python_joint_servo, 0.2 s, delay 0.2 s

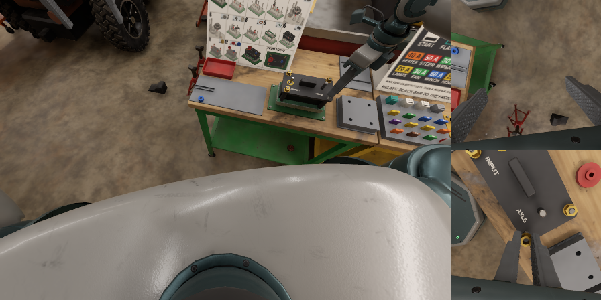R joints 81 84 -76 126 92 -94 -165, 422 -461 131, 0 0 -100, 45 -89 0, 16. L joints 107 39 -90 85 -77 102 -133, 657 267 294, 0 0 -100, 0 100 0, 128. Torso joints 682. Head -10 69. Camera 110 -11 555, 35 -6 -93, -17 -98 0
right.servo_j([1.407, 1.462, -1.331, 2.202, 1.602, -1.643, -2.874])
right.gripper.move(0.016)
left.servo_j([1.874, 0.686, -1.568, 1.482, -1.353, 1.784, -2.321])
left.gripper.move(0.128)
torso.move(0.682)
head.move(-0.176, 1.201)

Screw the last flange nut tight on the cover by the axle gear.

right.servo_j([1.399, 1.461, -1.336, 2.203, 1.594, -1.633, -2.872])
right.gripper.move(0.000)
